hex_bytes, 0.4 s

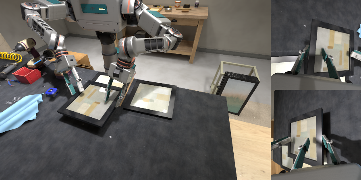R -336 477 546, 30 80 -52, -88 44 16, 53. L -135 479 463, -37 88 -30, -86 -21 46, 53. Camera 570, -3 67 74, 100 5 0

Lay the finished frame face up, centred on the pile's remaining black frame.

50B4D785A97F7C37B0A674BF57C5C784D82B7A7A73
